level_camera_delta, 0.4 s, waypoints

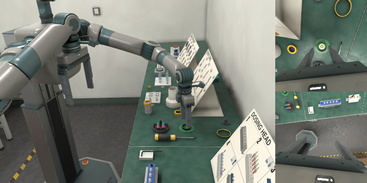R -251 404 858, 0 100 0, -37 0 -93, 128. L 189 733 1120, 2 100 1, 19 1 -98, 64. Base. Camera 780, -4 44 90, 100 9 0

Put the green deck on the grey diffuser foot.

R500500501500500500500 L503533498499492503500 B500500500
